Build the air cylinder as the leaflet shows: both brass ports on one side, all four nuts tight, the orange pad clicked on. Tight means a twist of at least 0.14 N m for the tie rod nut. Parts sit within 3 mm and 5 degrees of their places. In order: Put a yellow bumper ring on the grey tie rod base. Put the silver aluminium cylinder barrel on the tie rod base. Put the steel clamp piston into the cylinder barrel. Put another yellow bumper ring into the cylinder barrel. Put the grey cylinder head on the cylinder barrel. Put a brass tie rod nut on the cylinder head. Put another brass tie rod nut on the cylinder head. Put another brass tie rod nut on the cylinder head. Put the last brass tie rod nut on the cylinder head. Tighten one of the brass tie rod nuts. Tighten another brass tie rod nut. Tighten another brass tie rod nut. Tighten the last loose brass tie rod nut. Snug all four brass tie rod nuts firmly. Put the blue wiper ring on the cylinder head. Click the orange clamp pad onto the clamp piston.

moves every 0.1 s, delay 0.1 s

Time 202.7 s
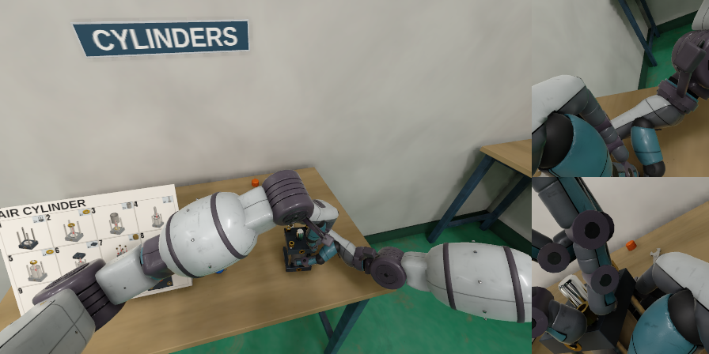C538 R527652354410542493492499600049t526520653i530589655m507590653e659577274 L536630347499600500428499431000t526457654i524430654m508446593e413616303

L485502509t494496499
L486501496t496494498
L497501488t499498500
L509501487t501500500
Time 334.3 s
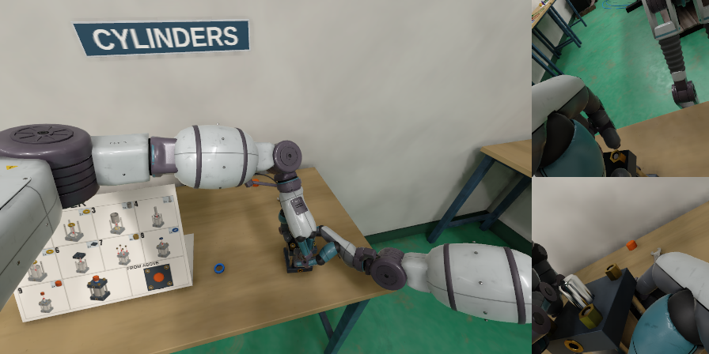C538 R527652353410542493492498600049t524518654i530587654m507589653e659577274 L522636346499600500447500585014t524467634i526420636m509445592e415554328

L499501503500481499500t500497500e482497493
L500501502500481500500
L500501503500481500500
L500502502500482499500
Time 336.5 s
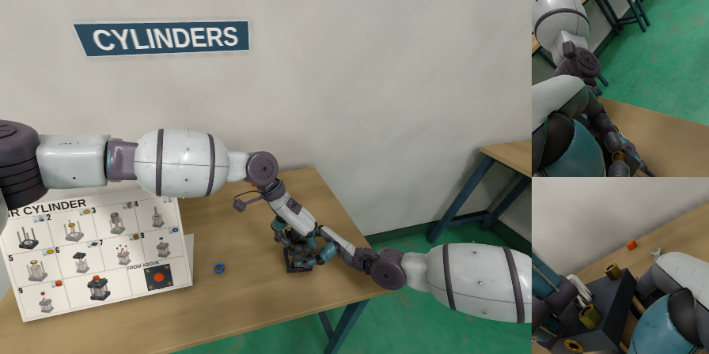C538 R527652353410542493492498600049t524518654i530587654m507589653e659577274 L522636346500600500408500540002t524459633i527427635m509445592e400549322

Lm500500496
Lt501487495i502514493m500500496
L499501501499504500500m500500496
L499501501499512500500m500500496e508505503
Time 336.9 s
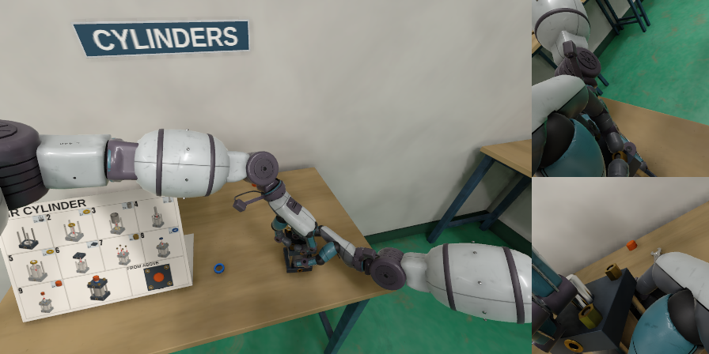C538 R527652353410542493492498600049t524518654i530587654m507589653e659577274 L522636346500600500408500540000t525458632i528429635m509446587e400549322

L500501502500518500500m500500496
L500501501500520500500
L500502501500520500500m500500496
L500502501499520500500e518505507
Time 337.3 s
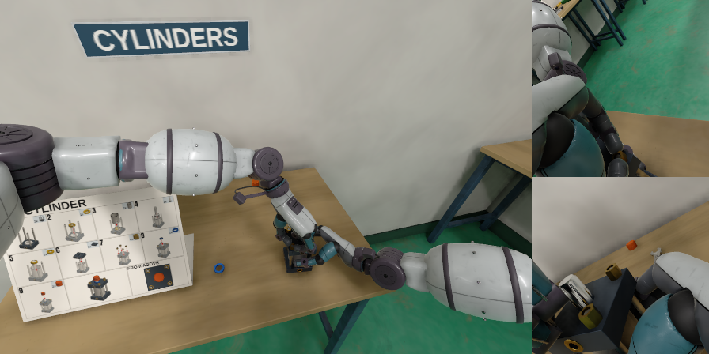C538 R527653353409542493492498600049t524519654i530587654m507589653e659577274 L522636346500600500419500558000t524457633i527428636m509446582e404553324

L500502501499516500500
Li503515491m500498499
L499502502500502501500
hold
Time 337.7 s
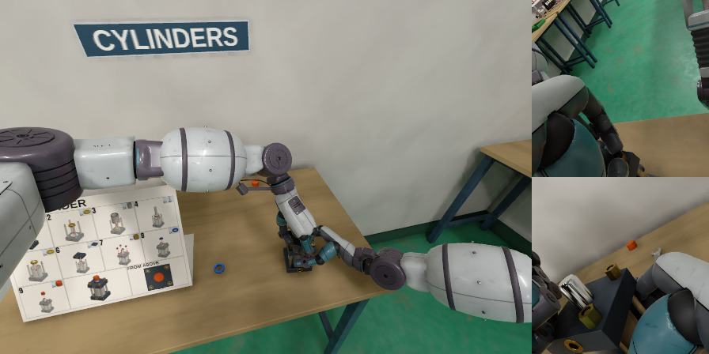C538 R527653353409542493492498600049t524518654i530587654m507589653e659577274 L522636346501600500433501574000t525457633i527429636m509445579e409554326

hold
Lt501494497i502508496
Lt500499500i500501500
Lt500501500i500499500
Lt500501500
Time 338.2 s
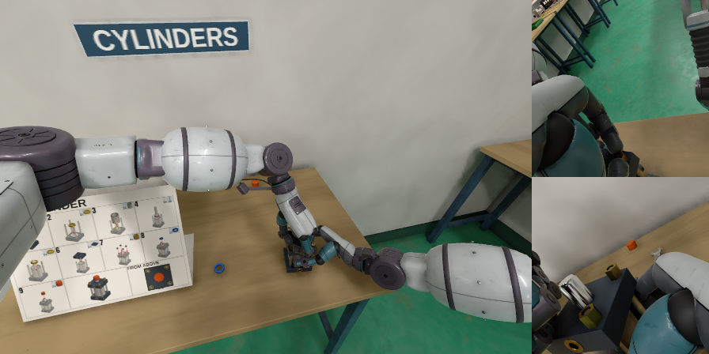C538 R527653353410542493492498600049t524519654i530587654m507589653e659577274 L522636346500600500433500574001t525457633i527428636m509444579e410554326

Lt500501500i500499500
Lt500502500
Lt500506500i499495499m500501501
Lt500508501i499492499m500501506
Lt500505501i499492499m500500507
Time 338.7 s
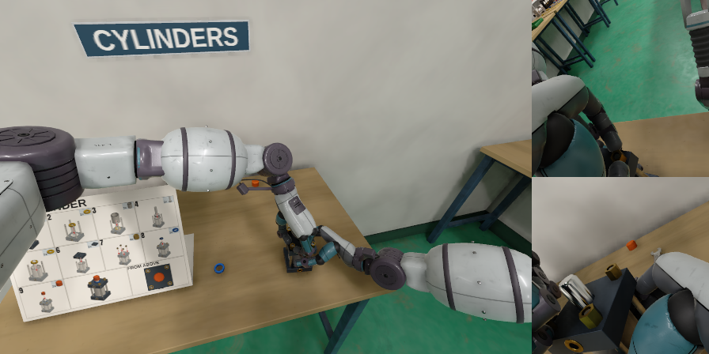C538 R527653353410542493492498600049t524519654i530587654m507589653e659577274 L522636346500600500433500574007t524462633i526424636m509444579e410554326

Lt500501501i500497500m500500507
Lt500499500m500500507
Li500502500m500501506
Lm500501505
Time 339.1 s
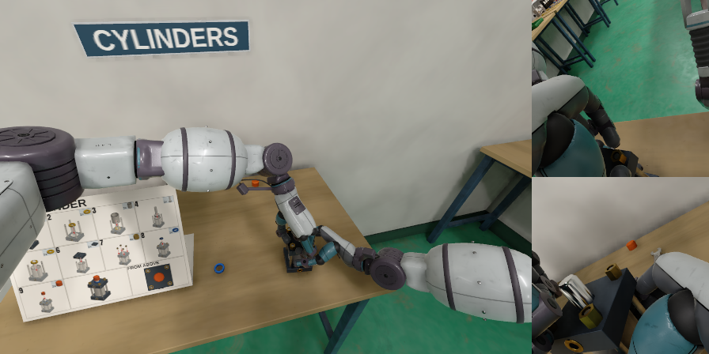C538 R527653353410542493492498600049t524519654i530587654m507589653e659577274 L522636346500600500433500574012t524464634i526419635m509445589e410554326

hold
hold
L500493501
L500485502
L501477503
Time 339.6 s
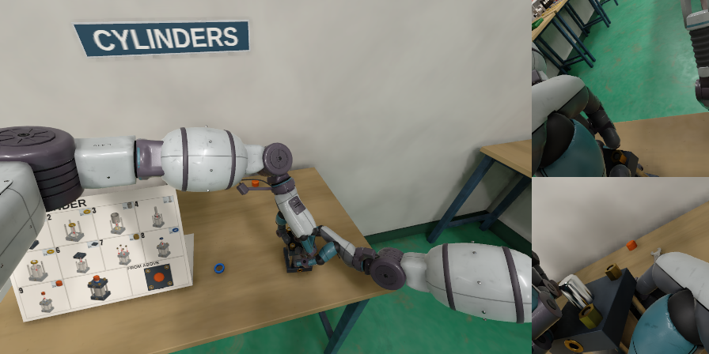C538 R527653353410542493492498600049t524518654i530587654m507589653e659577274 L522635346500600500433500574011t524464633i526420635m509446593e410554326

L503476505500498500500e500485501
L510483513500494500500e506488503
L516493521499491500500e512495505
L521501528499488500500e517501507
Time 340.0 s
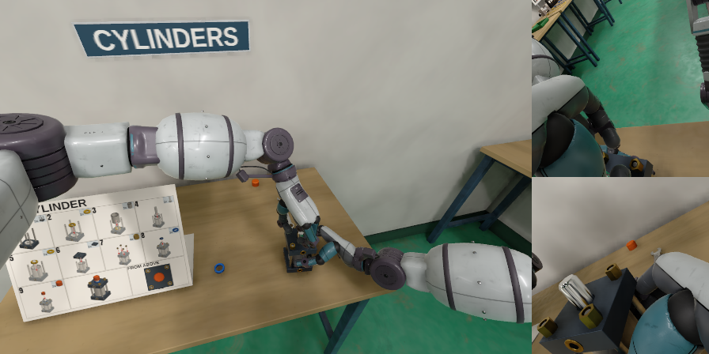C538 R527653354410542493492498600049t524519654i530587654m507589653e659577275 L524626348500600500430500572011t524464633i526420635m509446593e410549327

L523501530500487500500e518500506
L520503526500489500500e517501505
L515505520501491500500
L508510512
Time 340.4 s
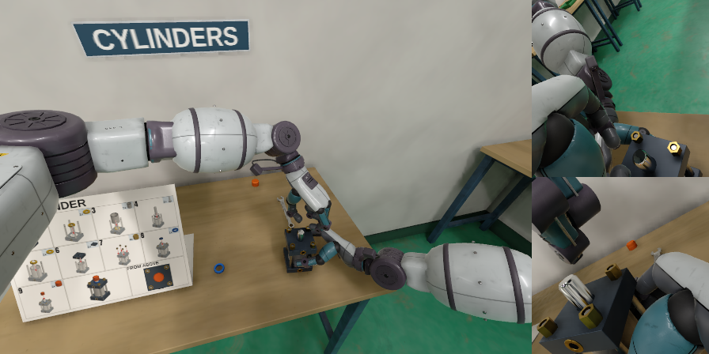C538 R527652353410542493492498600049t524518654i530587654m507589653e659577274 L532626358500600499419500559011t524464633i526420635m509446593e417549329

L504511507501498499500
L501508503
hold
hold
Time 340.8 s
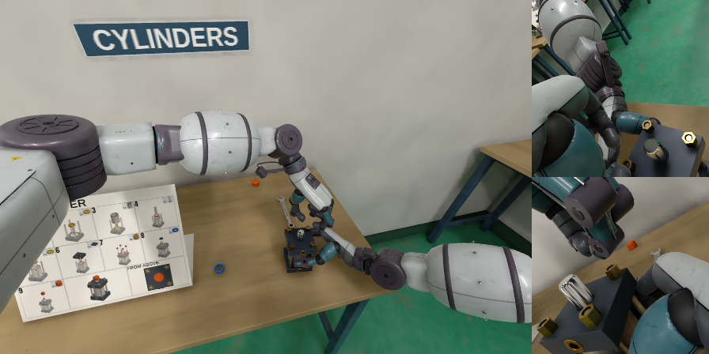C538 R527652353410542493492498600049t524519654i530587654m507589653e659577274 L535629361500600500417500555011t524464633i526420635m509446593e419551329

hold
L501506501
L501510501
L501515501
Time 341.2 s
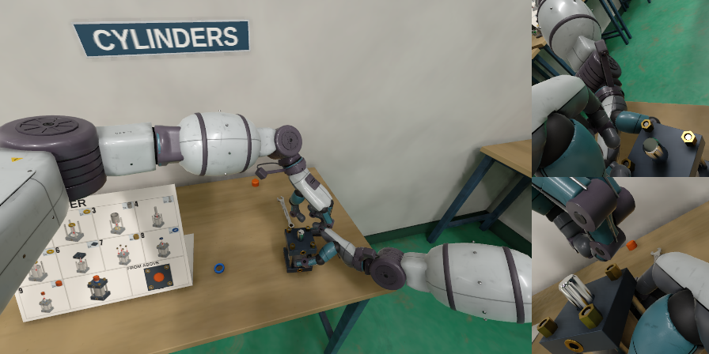C538 R527652353410542493492498600049t524519654i530587654m507589653e659577274 L535630361500600500417500555011t524464633i526420635m509446593e419551329

L501515502
L501513502e502504500
L500509502
L500505502
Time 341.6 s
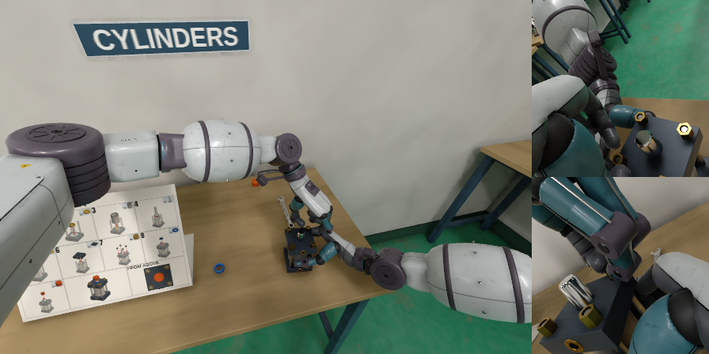C538 R527652353410542493492498600049t524519654i530587654m507589653e659577274 L535635361500600500417500555011t524464633i526420635m509446593e420554329

hold
hold
Lt500498500i501503500
Lt500496500i501505500
hold
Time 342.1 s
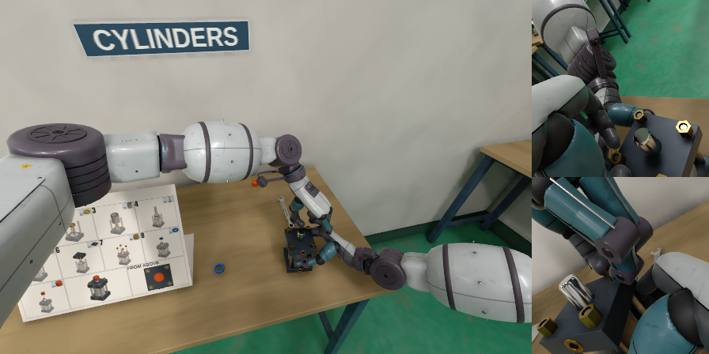C538 R527652353410542493492498600049t524519654i530587654m507589653e659577274 L535636361500600500417500555010t524464633i526421635m509446593e420554329

Lt500497500i500505500
Lt500497500i500505500
Li501505500
Lt500497500i500501500
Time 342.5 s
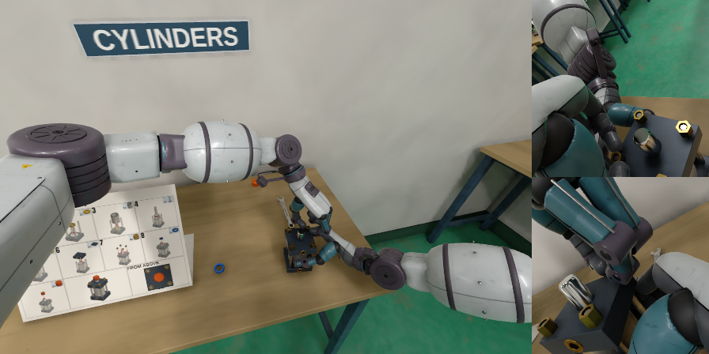C538 R527652353410542493492498600049t524519654i530587654m507589653e659577274 L535636361500600500417500555003t524460633i527426635m509446593e420554329

Lt500499499i500502499
Lt500494496i501507496m500500497
Lt501489494i502512493m500501496
Lt502487494i503513493
Lt502487494i503514493m500500496
L500501501500503500500m500500496
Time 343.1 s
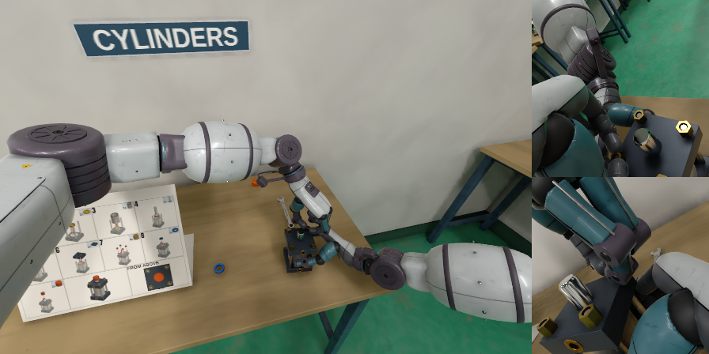C538 R527652353410542493492498600049t524519654i530587654m507589653e659577274 L535636361500600500417500555000t525457632i528429635m509447589e420554329

L500501501499510500500m500500496
L500501501499516500500t501487494m500500496
L500501501500518500500e518503504
L500502501500518500500m500500496
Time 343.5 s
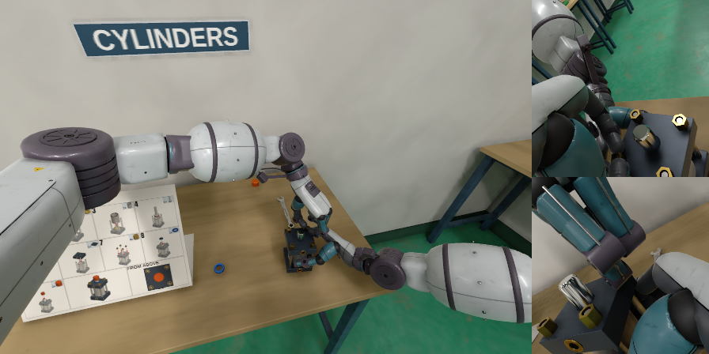C538 R527652353410542493492498600049t524519654i530587654m507589653e659577274 L535636361501600500426501567000t525457633i529429636m509446584e423556330

L500502501500518501500
L500502501500518501500
L500502501500518501500i501515491m500499498e520499504
L500502501500518500500
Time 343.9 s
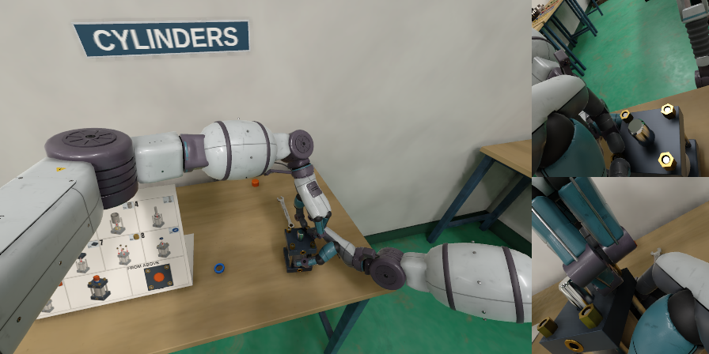C538 R527653353410542493492498600049t524519654i530587654m507589653e659577274 L535636361500600500445500583000t526458633i529429636m509446580e431557331

L500502502500518500500
L500502502499514501500m500499499
hold
L500502502500502501500
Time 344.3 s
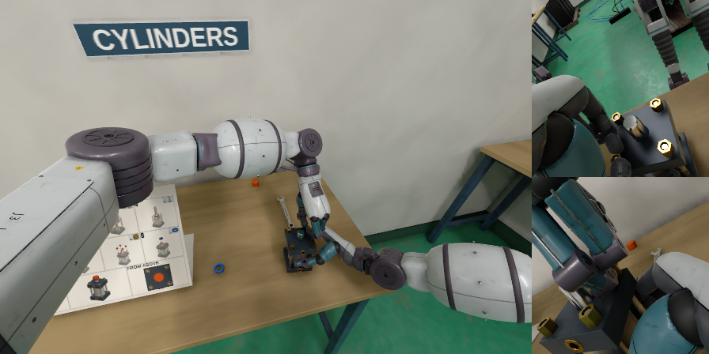C538 R527652353410542493492498600049t524519654i530587654m507589653e659577274 L535636361500600499464501593001t527458633i527429636m509445579e437558332

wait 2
Lt499493497i501508496
Lt500499500i500501500
Lt500501500i500499500
hold
Lt500502500i500499500
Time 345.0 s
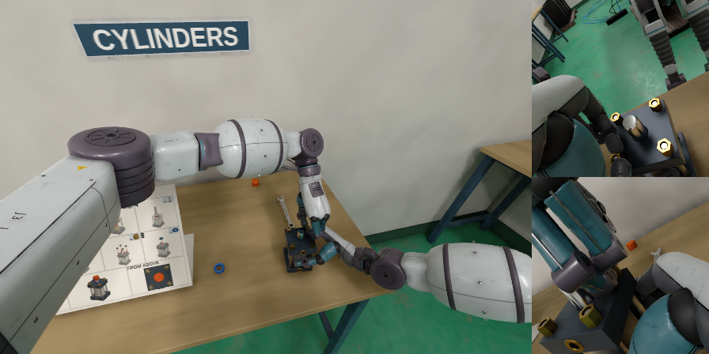C538 R527652353410542493492498600049t524519654i530587654m507589653e659577274 L535636361500600500465500593002t527458633i527428637m509445578e438557332

Lt500502500i500499500
Lt499506500i499494499m500500501
Lt499507500i499490499m500501507
Lt498504500i499493499m500502509
Lt498500500i500498500m500502509
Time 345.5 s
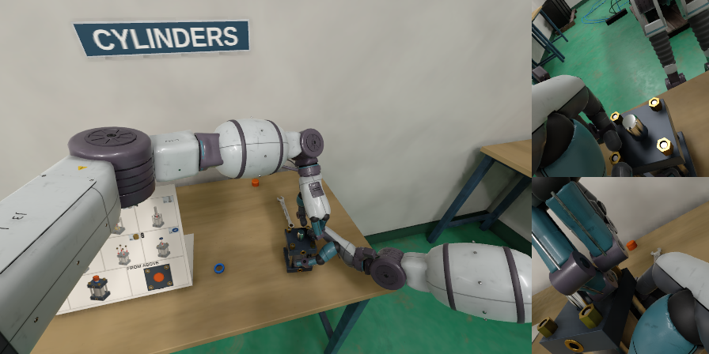C538 R527652353410542493492498600049t524519654i530587654m507589653e659577274 L535636361500600500465500594010t527464633i526422636m509445580e438558332

Lm499500507
Li500501500m499499505
Lm500499503
hold
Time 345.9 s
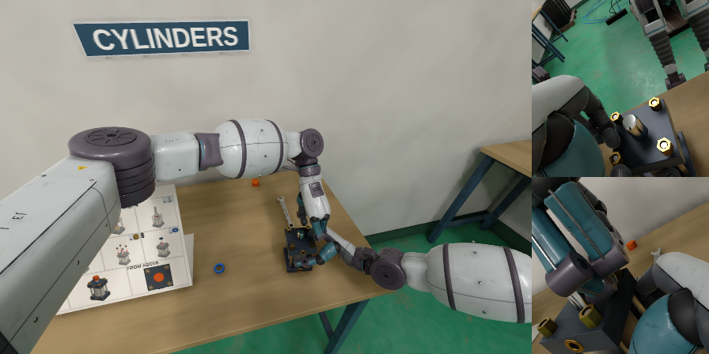C538 R527652353410542493492498600049t524519654i530587654m507589653e659577274 L535636361500600500465500594011t525464633i526420636m508446591e438558332

Lm500500501
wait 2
L500494501
L500487501e498489501
L500479502e497484501
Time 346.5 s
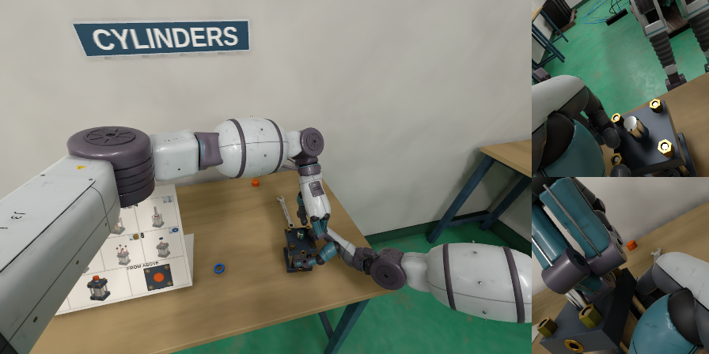C538 R527652353410542493492498600049t524519654i530587654m507589653e659577274 L535634360500600500465500594010t525464633i526420635m508446593e438557332

L500477501500498500500e496485501
L501483500499493500500
L500492499499489500500
L500500498499485500500
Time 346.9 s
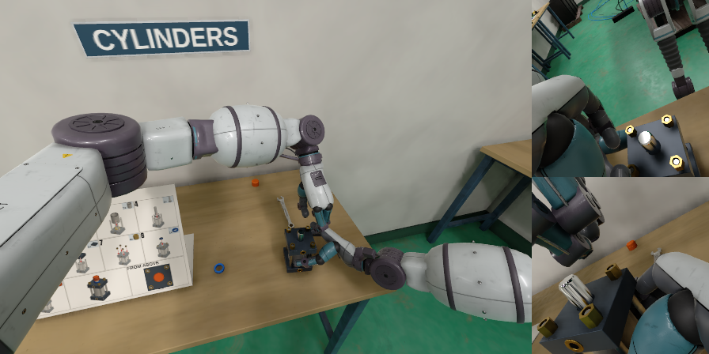C538 R527652353410542493492498600049t524519654i530587654m507589653e659577274 L535626360500600500459500591010t525464633i526420635m508446593e436552333

L499501498500482500500e478498497
L500501497500481500500
L500501497500481499500
L500502496500481499500e477496495
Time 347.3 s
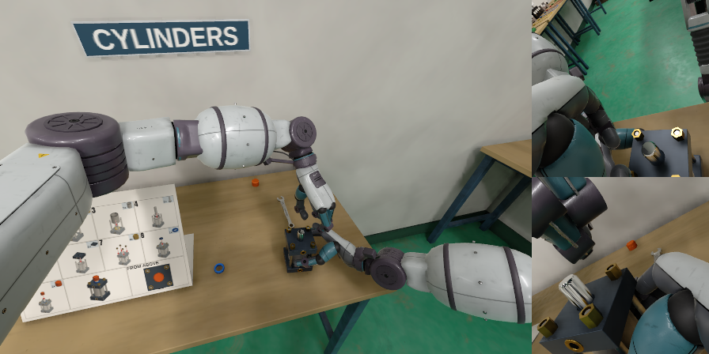C538 R527652353410542493492498600049t524519654i530587654m507589653e659577274 L535626358499600500438500578010t525464633i526420635m508446593e428551331

L499501497500481499500e477493494
L500500497500480499500
L500501497500480499500
L500502497500481500500
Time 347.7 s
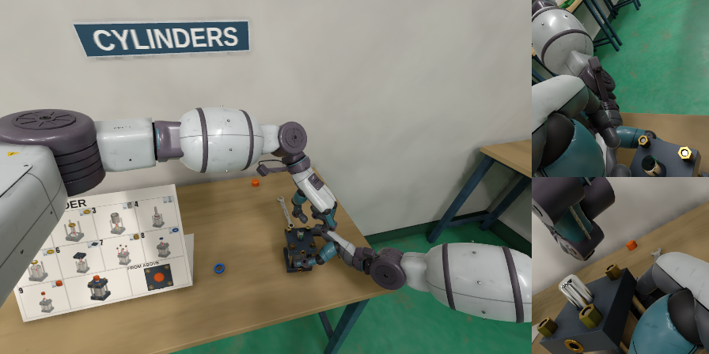C538 R527653354410542493492498600049t524519654i530587654m507589653e659577274 L535626357500600500418500558010t525464633i526420635m508446593e419549329

L500501497500481499500e483488495
L500501497500481499500
L499501497500481499500
L499501497500481500500e488481496
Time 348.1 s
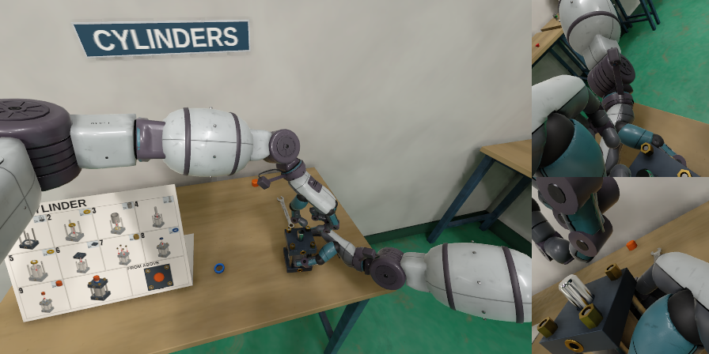C538 R527653354410542493492498600049t524519654i530587654m507589653e659577274 L535626355500600500406500534010t525464633i526420635m508446593e413544327

L500502497500481500500
L500502497500481500500e495472496
L500501497500481500500
L500500498500481500500e506460497
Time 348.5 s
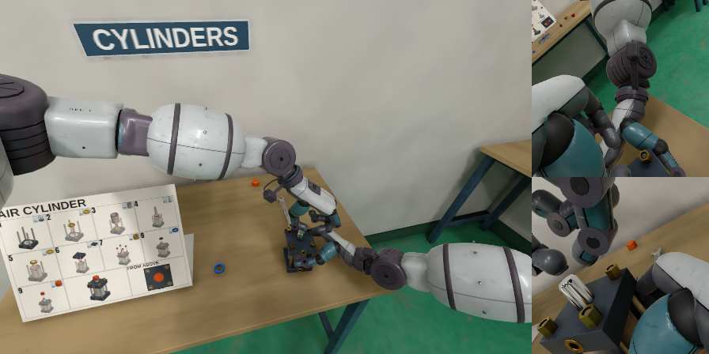C538 R527652353410542493492498600049t524519654i530587654m507589653e659577274 L535626353499600500400499507010t525464633i526420635m508446593e409535326

L500502497500481500500
L500501497500481500500
L500500497500482500500
L500501497500483500500e524454494
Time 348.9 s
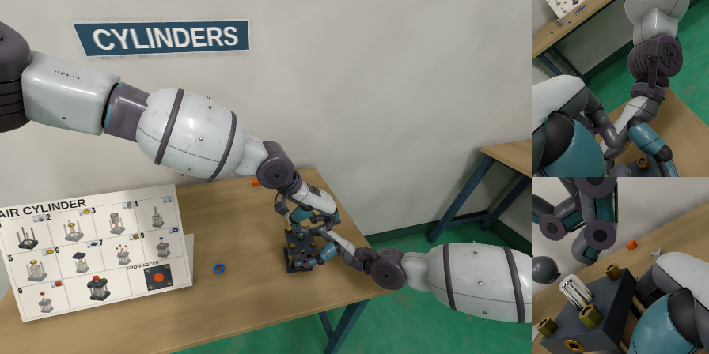C538 R527652353410542493492498600049t524519654i530587654m507589653e659577274 L535626351500600500402499480010t525464633i526420635m508446593e413517324

L500501497500484500500e512480497
L500501497500484500500
L499502498500482500500
L500500499501481500500
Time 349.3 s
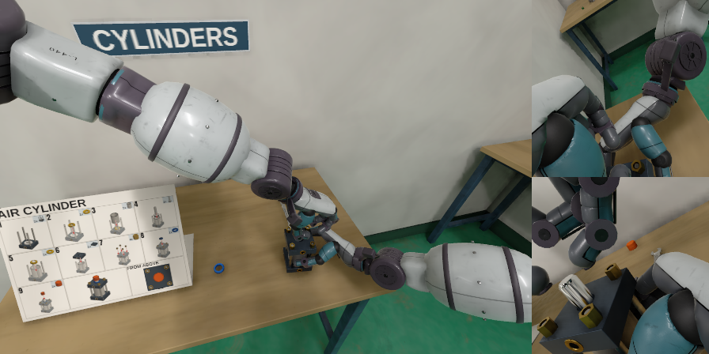C538 R527652353409542493492498600049t524519654i530587654m507590653e659577274 L535626350500600499408499461010t525464633i526420635m508446593e418508323

L501500499501481500500
L501502498501484500500
L501505499500487500500
L500508500500491500500
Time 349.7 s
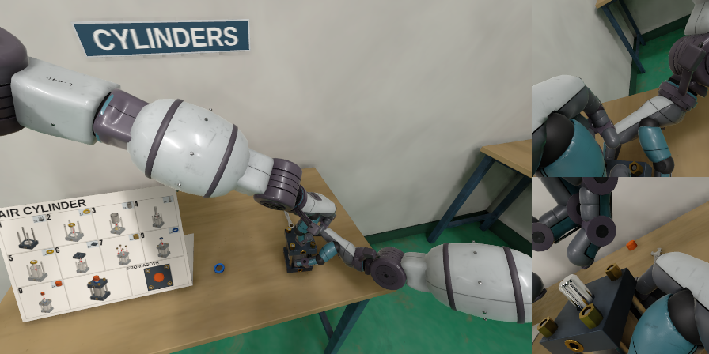C538 R527652353410542493492498600049t524519654i530587654m507589653e659577274 L535626348500600500422500437010t525464633i526420635m508446593e412518324

L500509501
L500509501e502506502
L501506501e503501501
hold
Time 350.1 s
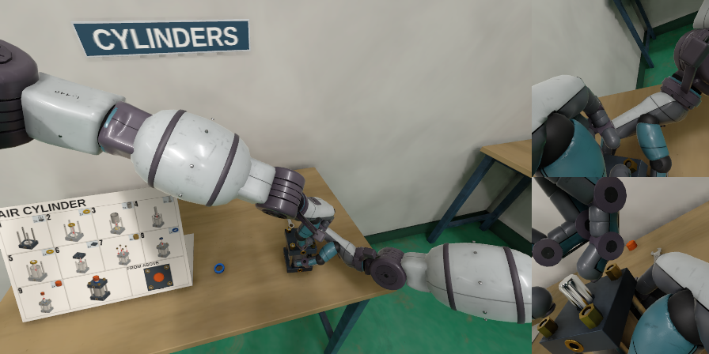C538 R527652353410542493492498600049t524519654i530587654m507589653e659577274 L535629347500600500426500433010t525464633i526420635m508446593e412523325

hold
hold
L499501502500499500500
L500501502
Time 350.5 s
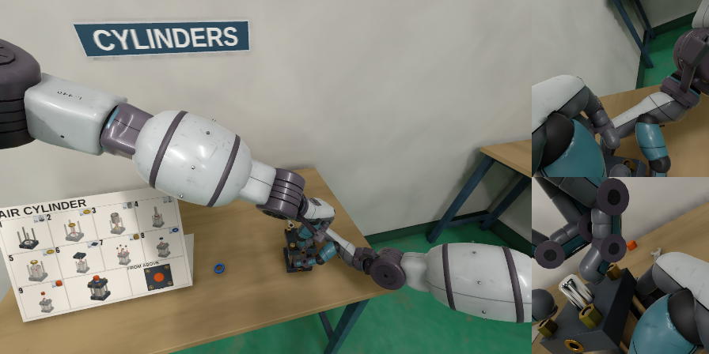C538 R527653353410542493492498600049t524519654i530587654m507589653e659577274 L535630348500600500426500433010t525464633i526420635m508446593e412523325

L500504501
L501508501
L501513501
L501515502
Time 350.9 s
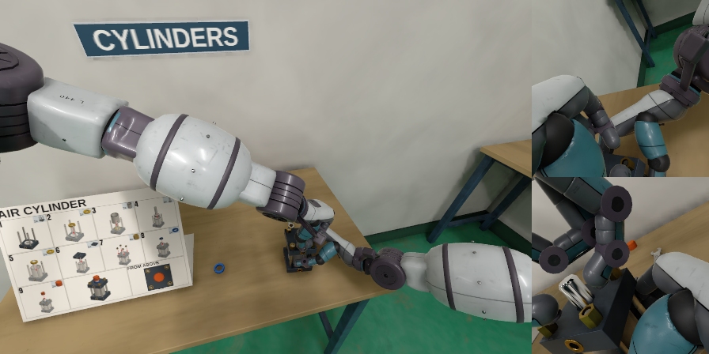C538 R527653353410542493492498600049t524519654i530587654m507590653e659577274 L535631348500600500426500432010t525464633i526420635m508446593e412525326

L501513502
L500509502
L500506501
hold
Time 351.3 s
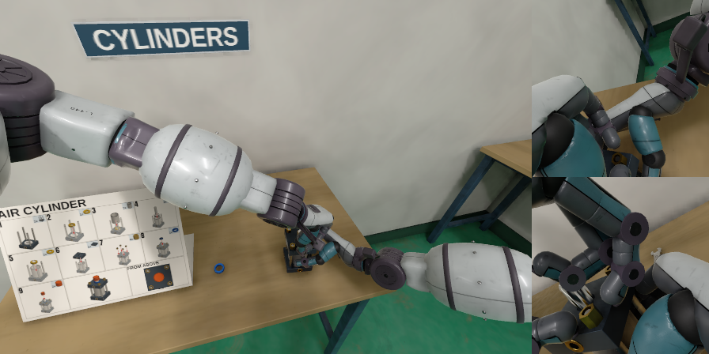C538 R527652353410542493492498600049t524519654i530587654m507589653e659577274 L535636348500600500426500432010t525464633i526420635m508446593e413529326

hold
Li500502500
Lt500496500i501505500
Li501505500
Li501505500
Lt499497500i500505500
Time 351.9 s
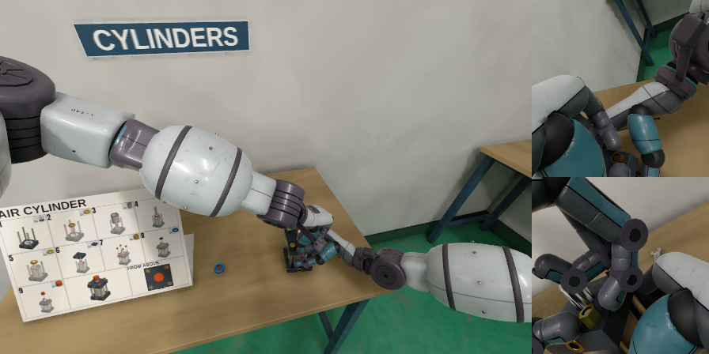C538 R527653353410542493492498600049t524519654i530587654m507589653e659577274 L535636348500600500426500432007t525462633i526423636m508446593e413530326

Li500505500
Lt500502500i501505500
Lt500501500i500501500
Lt501495498i501504498m500500499
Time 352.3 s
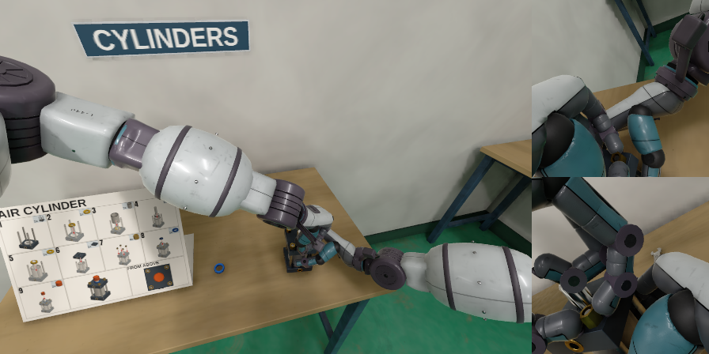C538 R527653353410542493492498600049t524519654i530587654m507589653e659577274 L535636348500600500426500432003t524461633i527429636m508446593e413530326

L500501501t501489495i501509494m500500496
Lt502485493i503513492
Lt501487494m500500496
L500500501500501500500t501487494i502514492m500500496
L501500501500507500500i501514493m500500496e503490500
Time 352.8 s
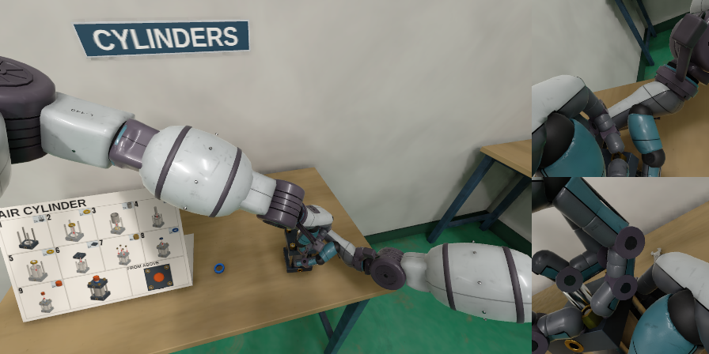C538 R527652353410542493492498600049t524519654i530587654m507589653e659577274 L535636348500600500426500432000t525458632i529430635m508446588e412530326

L501501501499513500500m500500496
L501501501499517500500m500500496
L501501501499518500500
L501502501499518500500i501514492m500500496
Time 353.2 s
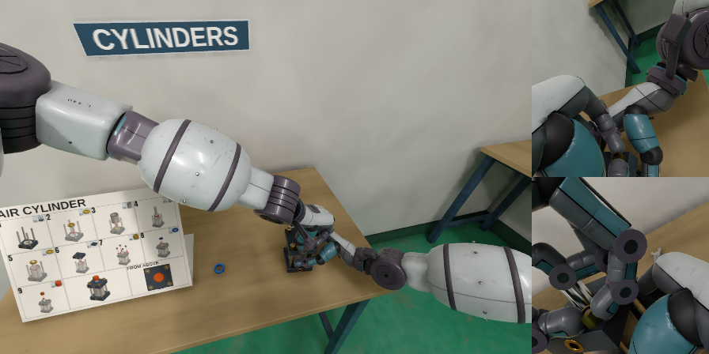C538 R527652353410542493492498600049t524519654i530587654m507589653e659577274 L536636347500600500417500444000t525458633i529430636m508446583e414524326

L501502501499518500500e522468499
L500502501499517500500e523468498
L500502500499516501500t501486494m500498499e528469498
L500502501500514501500
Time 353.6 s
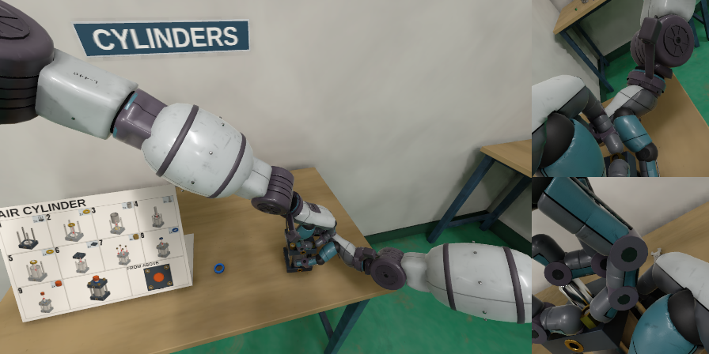C538 R527652353410542493492498600049t524519654i530587654m507590653e659577274 L536636347500600500406500467000t525458633i527429636m508446579e421513326

L500502501500512500500
L501502501500512500500e483527504
L499502501499510500500
hold
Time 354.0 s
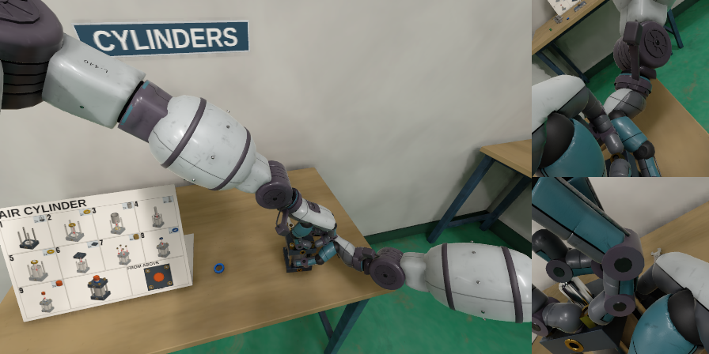C538 R527653354409542493492498600049t524519654i530587654m507590653e659577275 L536636348500600501401500484001t526458633i527429636m508444579e423511326

hold
hold
Lt499492497i502509496
Lt500499500i500501500
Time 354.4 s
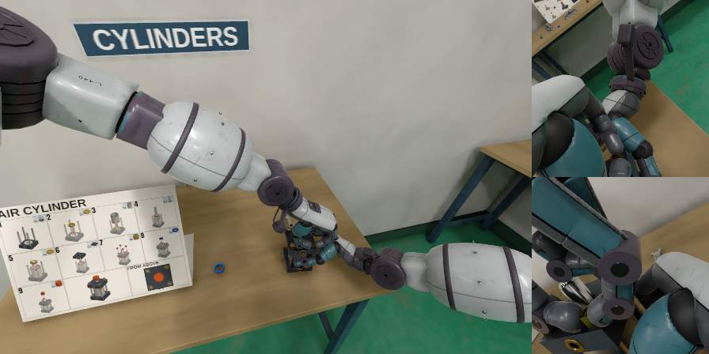C538 R527652353410542493492498600049t524519654i530587654m507590653e659577274 L536636348500600500401500489001t527458633i527429636m508444579e420516326

Lt500501500i500499500
hold
Lt500501500i500499500
L500502502t500501500i500498500
Lt500505500i499494500
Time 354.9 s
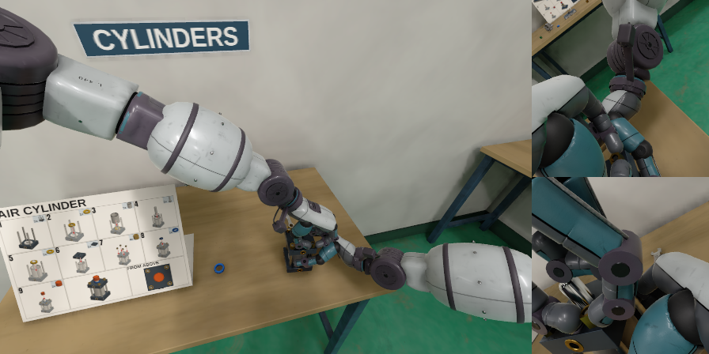C538 R527652353410542493492498600049t524519654i530587654m507590653e659577274 L536636347500600500401500489003t527459633i527428636m508444579e420516326

Lt498509501i498489499m500501506
Lt497510502i499491499m500502509
Lt497509501i500497500m500502509
Lt496508500i500501500m500500507
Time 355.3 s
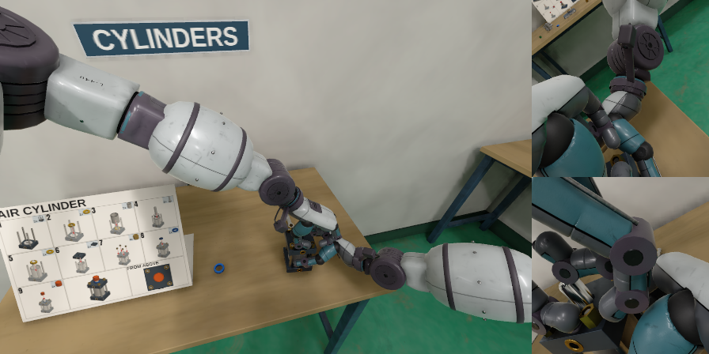C538 R527652353410542493492498600049t524519654i530587654m507590653e659577274 L537635347500600500401500489010t527463633i526418635m508445584e420516326

Lt496508500i500502500m500500505
hold
Lm500500502
hold
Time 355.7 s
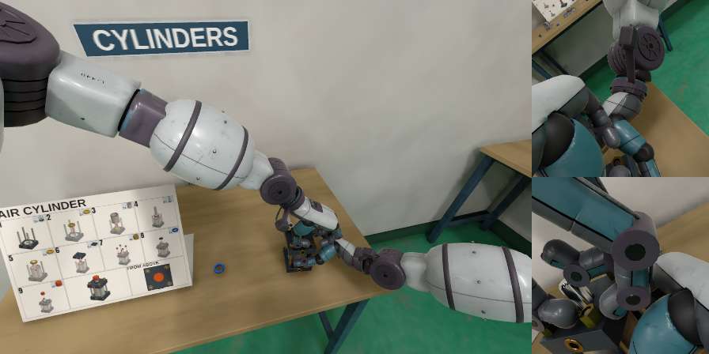C538 R527652354410542493492498600049t524519654i530587654m507590653e659577274 L537635348499600500401499488013t524466632i526419635m508446592e421515326

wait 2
Lt499502501
Lt500501501
hold
Lt501500500
hold
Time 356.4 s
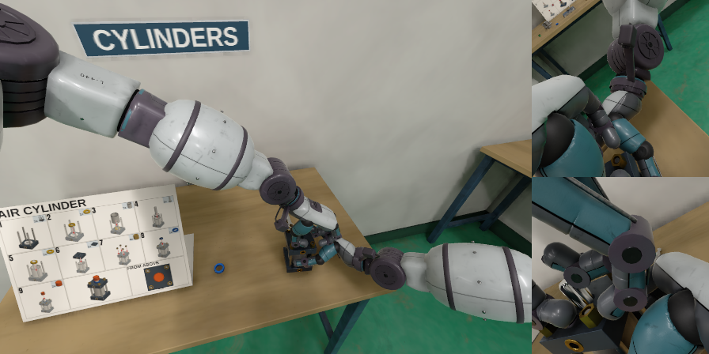C538 R527652354410542493492498600049t524519654i530587654m507590653e659577274 L536635348499600500401499489015t523468633i526419635m508446593e420516326

Lt500499500
R501507501 L499503501t500499500
R501503501 L499498501
R501500501t500520497i500491498m499496500 L500491501t501499500
R500499501t500506500i500497500m500498500 L500479502e490493495
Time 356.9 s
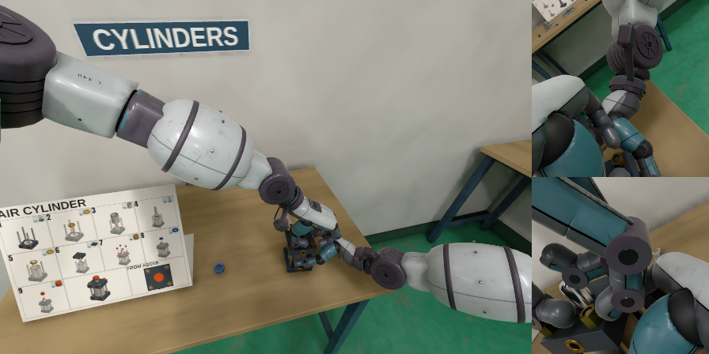C538 R527652353410542493492499600049t523519653i529587654m507590653e659577274 L536634347499600500401499489014t523467632i526419635m508446593e420516326

Rt501500500i500501500m501500500 L501470501t501499501e489487493
R500500500t501500500m500501500 L500469500t500498501e490488493
Rt501500500i500501500 L500475499t500497501e492492495
Rt501500500i500501500m500501500 L500483500t500498500e495496497
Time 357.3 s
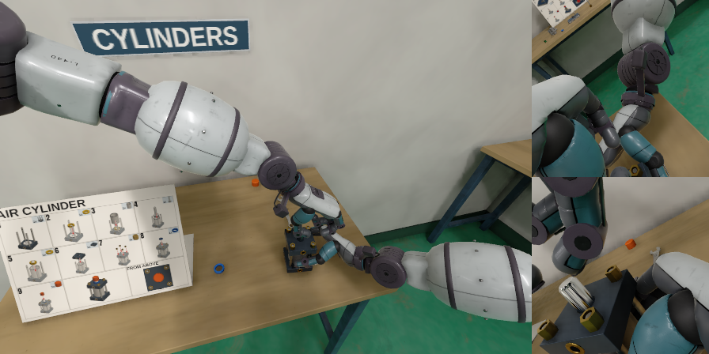C538 R527652353410542492492500600053t523516654i530588654m507591653e659577273 L536623347500600500401500489012t524466633i526419635m508446593e416511323

Rt501498500i500504500m500503500 L500491499e498500499
Rt500495499i500511500m500509500 L500496500e499499499
R501501500t499492499i500514500m499512501 Le500501500
R505498500t498492500i500514500m499512501
